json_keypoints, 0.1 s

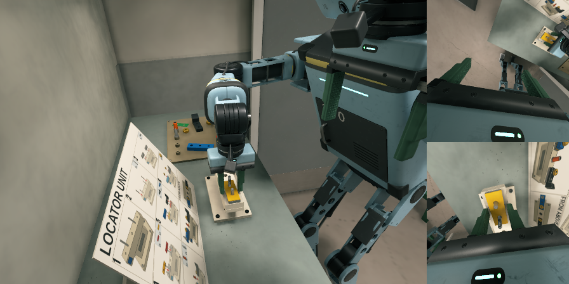R 514 31 955, 1 -2 -100, 98 -20 1, 39. L 432 292 1239, 0 0 -100, 0 -100 0, 110. Base. Camera 721 501 1407, -28 -81 -51, -93 36 -5
{"right": {"points": [513.2, 32.5, 1074.8, 484.9, 36.5, 954.6, 542.8, 24.6, 955.1]}, "left": {"points": [432.1, 291.8, 1358.9, 431.5, 226.6, 1239.0, 431.5, 356.6, 1238.8]}, "base": [0.0, 0.0, 0.000]}

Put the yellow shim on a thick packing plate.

{"right": {"points": [513.1, 32.7, 1074.3, 483.5, 36.8, 954.0, 544.2, 24.4, 954.6]}, "left": {"points": [432.1, 291.9, 1359.0, 431.6, 226.6, 1239.1, 431.6, 356.6, 1238.8]}, "base": [-0.3, -0.2, 0.000]}
